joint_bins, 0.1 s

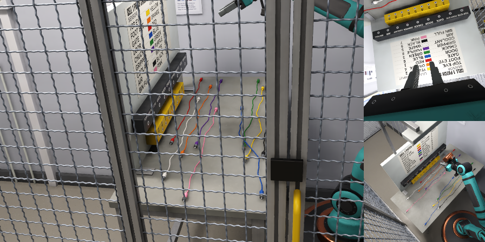R joints 3 -19 87 26 57 -28, 578 54 493, 80 33 -50, -38 93 0, 27. Camera -253 1452 901, 54 -70 -47, -82 -57 -9

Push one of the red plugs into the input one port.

127 128 134 134 125 120 63
